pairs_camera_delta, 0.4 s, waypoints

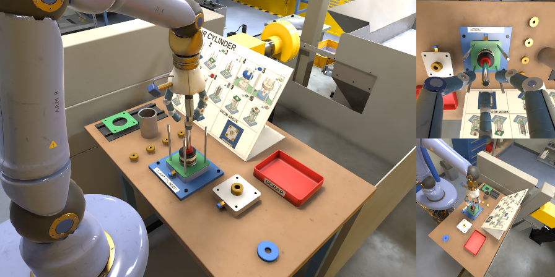R -53 -51 781, -3 77 64, -19 -63 75, 36, tips 0 -26 147, 22 13 147, -23 13 146. Base. Camera 646, 3 -77 -64

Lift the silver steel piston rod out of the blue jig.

position x=-1 y=+19 z=+15 rotation rx=-0.1 ry=-0.1 rz=-0.3 grip=+1 thumb thumb_x=+0 thumb_y=+0 thumb_z=+0 index index_x=+0 index_y=+0 index_z=+0 middle middle_x=+0 middle_y=+0 middle_z=+0 | base forward=+0 left=+0 turn_left=+0.0
